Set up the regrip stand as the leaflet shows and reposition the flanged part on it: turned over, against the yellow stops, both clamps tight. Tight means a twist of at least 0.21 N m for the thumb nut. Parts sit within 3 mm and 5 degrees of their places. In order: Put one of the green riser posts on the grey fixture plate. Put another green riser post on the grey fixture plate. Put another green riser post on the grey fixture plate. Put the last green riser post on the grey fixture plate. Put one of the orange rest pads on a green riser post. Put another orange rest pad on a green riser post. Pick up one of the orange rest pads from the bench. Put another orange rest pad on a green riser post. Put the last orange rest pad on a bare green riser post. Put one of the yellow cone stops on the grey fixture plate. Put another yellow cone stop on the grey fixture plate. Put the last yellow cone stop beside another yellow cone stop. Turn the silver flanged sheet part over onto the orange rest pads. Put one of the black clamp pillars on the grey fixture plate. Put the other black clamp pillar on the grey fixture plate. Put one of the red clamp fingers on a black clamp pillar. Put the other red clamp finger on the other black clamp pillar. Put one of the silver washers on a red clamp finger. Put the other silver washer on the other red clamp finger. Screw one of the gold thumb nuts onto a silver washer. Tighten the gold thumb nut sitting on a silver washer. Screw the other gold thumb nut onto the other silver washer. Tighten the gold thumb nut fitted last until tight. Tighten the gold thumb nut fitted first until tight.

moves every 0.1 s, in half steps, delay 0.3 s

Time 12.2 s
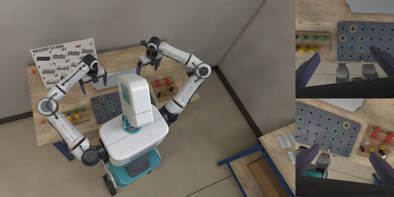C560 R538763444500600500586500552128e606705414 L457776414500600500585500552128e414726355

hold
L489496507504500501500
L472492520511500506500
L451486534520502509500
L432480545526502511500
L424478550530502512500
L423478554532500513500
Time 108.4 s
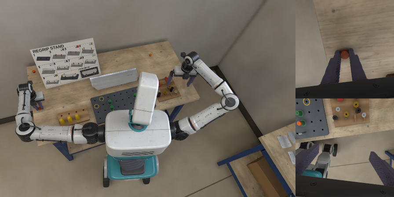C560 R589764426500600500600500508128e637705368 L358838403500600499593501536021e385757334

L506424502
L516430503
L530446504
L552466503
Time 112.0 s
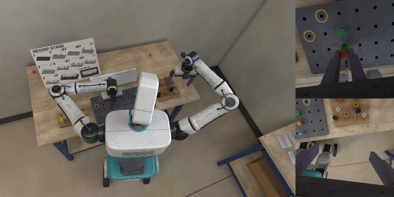C560 R589764426500600500600500508128e637705368 L483821410500600499593501536021e411757393

hold
hold
L497502501
L497506501
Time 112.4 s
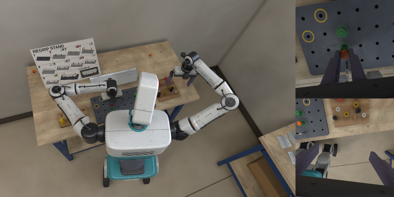C560 R589764426500600500600500508128e637705368 L483823409500600499593501536021e410758392

L497508501
L500506500
L500506500
L500508500
L500508500
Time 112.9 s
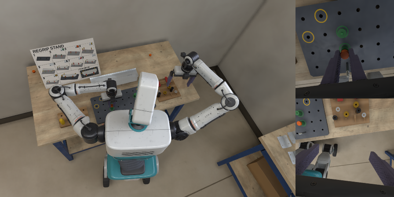C560 R589764426500600500600500508128e637705368 L483824410500600499593501536021e410759392

L500508500
L500510500
L500510500
hold
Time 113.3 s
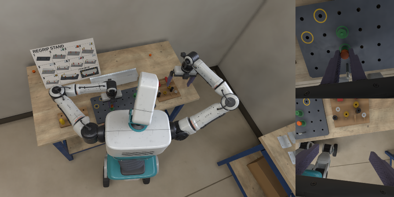C560 R589764426500600500600500508128e637705368 L483825410500600499593501536021e410759392

L500500500
hold
hold
hold
hold
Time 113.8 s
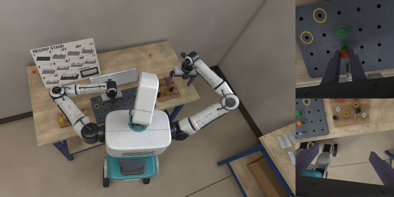C560 R589764426500600500600500508128e637705368 L483826409500600499593501536021e410760392

hold
L499500502500500500515
hold
hold
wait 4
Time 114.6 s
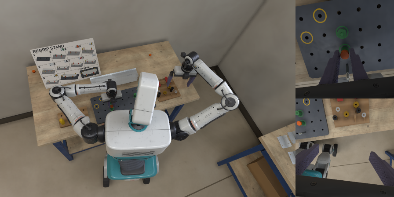C560 R589764426500600500600500508128e637705368 L483826410500600499593501536034e410760392

hold
L500480500
L498458499
L498436499
L496424499
L499418497
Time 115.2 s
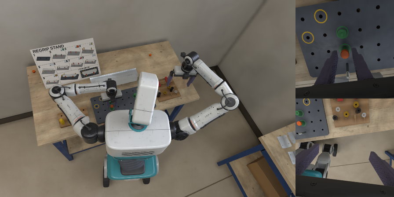C560 R589764426500600500600500508128e637705368 L483823410500600500593500536036e410759392

L501420498
L500438500
L500462500
L500484500
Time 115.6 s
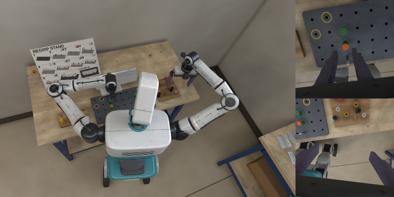C560 R589764426500600500600500508128e637705368 L482806409500600500593500536036e410752392

hold
L500500500
hold
hold
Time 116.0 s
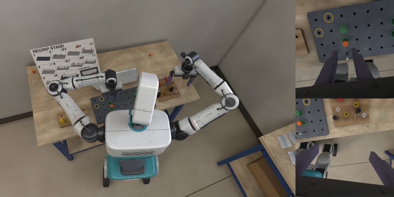C560 R589764426500600500600500508128e637705368 L482799409500600500593500536036e411747392

B500500496
B500500489
B500500480
B500500472
L502500501 B500500465
R503500499 B500500458
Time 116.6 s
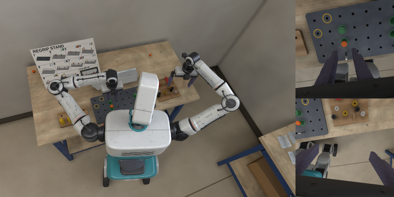C560 R591764424500600500600500506128e637705367 L484799410500600499594501534036e412747394

B500500451
B500500444
B500500438
B500500433
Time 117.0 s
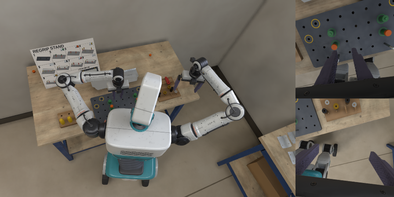C560 R600764417500600500600500496128e641705355 L492799414500600499597501525036e420747405

B500500429
L502500501 B500500425
R501500498 B500500422
B500500420
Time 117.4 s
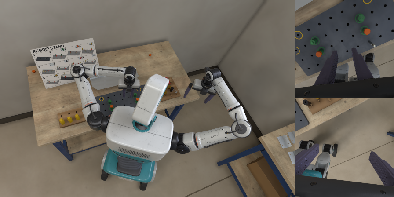C560 R618764399500600500597500475128e644705332 L511799419499600499600501504036e436747423

B500500419
B500500418
B500500417
B500500418
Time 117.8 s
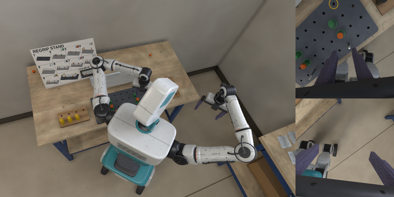C560 R631764378500600500590501455128e642705304 L531799419499600500599501483036e461747441

B500500420
B500500423
B500500427
B500500431
